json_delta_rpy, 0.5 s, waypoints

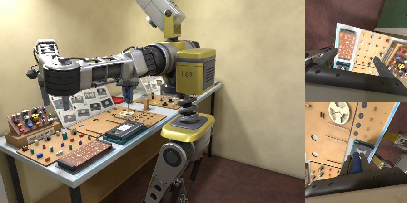R 315 -22 965, 1 0 -100, -87 -50 -1, 25. L 335 383 1042, 0 0 -100, 100 -1 0, 110. Base. Camera -421 881 1304, 52 -80 -30, -84 -54 -2

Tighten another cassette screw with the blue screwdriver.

{"right": {"position": {"x": -0.7, "y": -0.6, "z": 2.0}, "rotation": {"roll": -0.3, "pitch": 0.2, "yaw": 55.9}, "grip": 0.14}, "left": {"position": {"x": 0.0, "y": 0.0, "z": 0.6}}}
